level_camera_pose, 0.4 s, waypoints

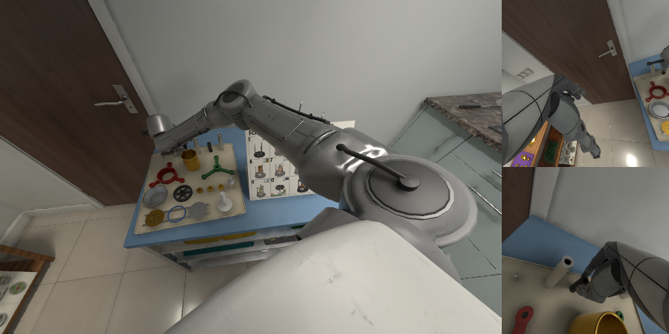R -329 581 607, 0 100 0, 15 0 99, 5, tips 16 35 134, 17 64 135, 7 48 68, -11 46 61. L -558 177 174, 0 100 0, 57 0 -82, 104, tips 9 10 133, 25 -112 135, 7 -113 135, -11 -113 131. Base. Head -35 50. Camera 642, 0 77 64, 100 0 0
R418645402500600500515500599005t500500500i500500500m500500500r500500500 L360544294500600500557500418104t500500500i500500500m500500500r500500500 B500500500 E500500

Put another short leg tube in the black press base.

R418639402500600500515500599000t502517494i502484494m500500499r500501499
